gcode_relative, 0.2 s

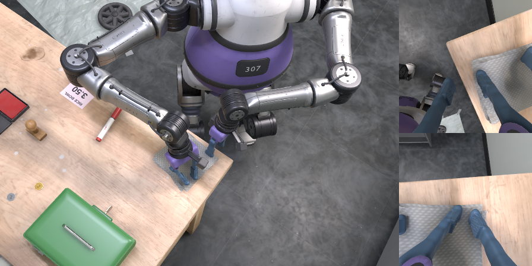R 522 -275 22, 39 18 -90, 42 -91 0, 14. L 431 -178 13, 15 -18 -97, 62 -75 23, 40. Camera 878 -371 1108, -41 12 -90, 16 98 6

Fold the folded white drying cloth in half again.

T1 G91 G1 X0.4 Y-0.7 Z0.0 A0.0 B0.0 C0.0 S13.4
